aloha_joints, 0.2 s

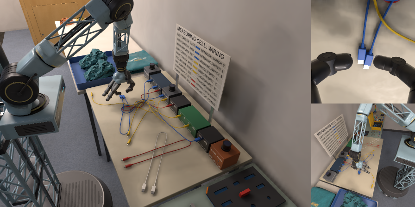R joints -10 54 39 116 -64 35 -103, 490 380 48, 0 0 -100, -95 -30 0, 31, tips 0 -28 158, 30 125 157, 0 26 160, -30 125 157. Torso joints 605. Base. Camera 413 -843 909, 19 76 -62, 97 -23 1
[-0.169, 0.943, 0.689, 2.025, -1.112, 0.614, -1.799, 0.21, 0.000, -0.028, 0.158, 0.030, 0.125, 0.157, 0.000, 0.026, 0.160, -0.030, 0.125, 0.157, 0.605, 0.000, 0.000, 0.000]

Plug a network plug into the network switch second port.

[-0.167, 0.948, 0.689, 2.022, -1.112, 0.614, -1.797, 0.20, 0.000, -0.026, 0.158, 0.030, 0.124, 0.157, 0.000, 0.025, 0.160, -0.030, 0.125, 0.157, 0.605, 0.000, 0.000, 0.000]
